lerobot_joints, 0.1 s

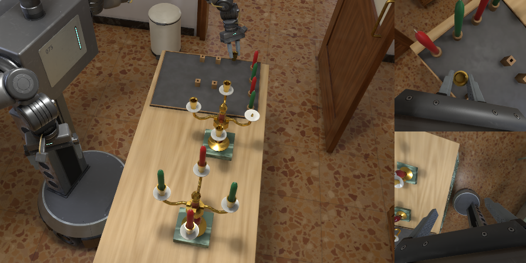R joints 153 53 -125 133 -80 37 -152, 360 -359 1240, 0 0 -100, -72 -70 0, 110. L joints 76 61 -104 41 -49 33 44, 552 655 911, 34 -25 -91, -61 -79 -1, 30. Torso joints 826. Base. Camera 951 -783 2200, -23 57 -79, 91 41 4
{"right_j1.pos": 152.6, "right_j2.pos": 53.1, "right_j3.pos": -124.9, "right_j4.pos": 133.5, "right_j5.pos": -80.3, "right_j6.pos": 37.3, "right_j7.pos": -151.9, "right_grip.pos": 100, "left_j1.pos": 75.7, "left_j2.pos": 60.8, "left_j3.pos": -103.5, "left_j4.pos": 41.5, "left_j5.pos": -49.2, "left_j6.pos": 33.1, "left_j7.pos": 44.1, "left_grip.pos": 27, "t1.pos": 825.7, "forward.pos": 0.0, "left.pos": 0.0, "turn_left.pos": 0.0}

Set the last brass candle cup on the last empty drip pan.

{"right_j1.pos": 152.7, "right_j2.pos": 53.1, "right_j3.pos": -124.9, "right_j4.pos": 133.5, "right_j5.pos": -80.3, "right_j6.pos": 37.3, "right_j7.pos": -151.9, "right_grip.pos": 100, "left_j1.pos": 76.1, "left_j2.pos": 61.3, "left_j3.pos": -102.8, "left_j4.pos": 42.9, "left_j5.pos": -49.8, "left_j6.pos": 32.1, "left_j7.pos": 44.5, "left_grip.pos": 17, "t1.pos": 825.7, "forward.pos": 0.0, "left.pos": 0.0, "turn_left.pos": 0.0}
